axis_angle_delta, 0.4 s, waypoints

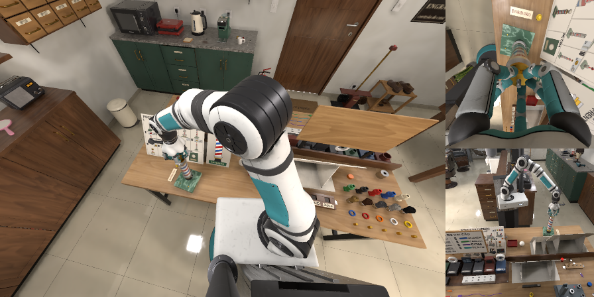R 374 422 285, 0 0 -100, 52 -85 0, 19, tips 0 -18 143, 17 -1 142, 10 13 142, -7 16 143, -17 -8 143. Base. Camera 10 190 937, 54 2 -84, 3 -100 0

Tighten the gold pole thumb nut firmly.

position: 0.0 -0.1 -0.7; rotation: -0.01 0.00 -1.00 18.4; gripper: 0.5; thumb: 0.0 2.2 -1.5; index: -3.0 0.5 -2.3; middle: -1.8 -2.5 -2.4; ring: 1.5 -2.8 -2.3; little: 3.0 1.2 -2.3
base: 0.0 0.0 0.0
